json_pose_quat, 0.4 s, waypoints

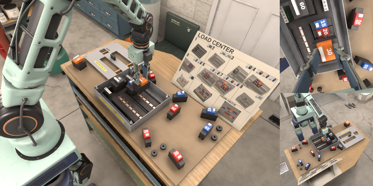R 496 46 155, -1 0 -100, 100 0 -1, 37. Base. Camera 80 -432 774, 43 50 -75, 75 -66 -1
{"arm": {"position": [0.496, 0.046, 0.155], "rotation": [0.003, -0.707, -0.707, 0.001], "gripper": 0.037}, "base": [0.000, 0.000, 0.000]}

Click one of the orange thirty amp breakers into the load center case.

{"arm": {"position": [0.495, 0.045, 0.118], "rotation": [-0.001, -0.707, -0.707, -0.001], "gripper": 0.025}}
